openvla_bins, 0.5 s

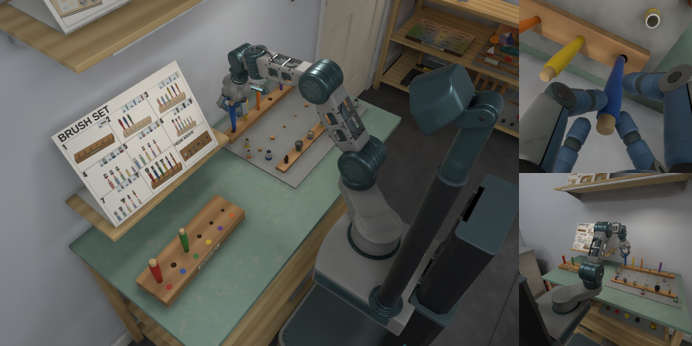R -92 -246 1552, -16 42 90, -86 38 -33, 17, tips 0 -11 157, 37 0 157, 0 26 158, -37 0 158. Base. Camera 1184, 0 -65 -76

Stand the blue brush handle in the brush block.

173 141 76 129 111 107 4 128 128 128 128 128 128 128 128 128 128 128 128 128 128 128
